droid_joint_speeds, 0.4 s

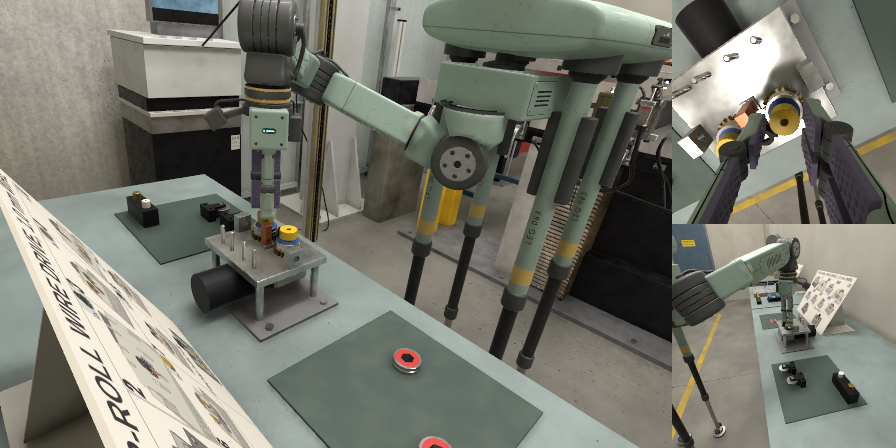R joints 64 107 -70 108 -67 103 77, 654 -51 139, 0 0 -100, -47 -89 0, 30. Torso joints 618. Base. Camera 958 459 390, -60 -68 -43, -77 63 9

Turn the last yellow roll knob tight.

[-0.02, -0.02, 0.01, 0.00, -0.02, 0.02, -1.93, 0.75, 0.000, 0.000, 0.000, 0.000]
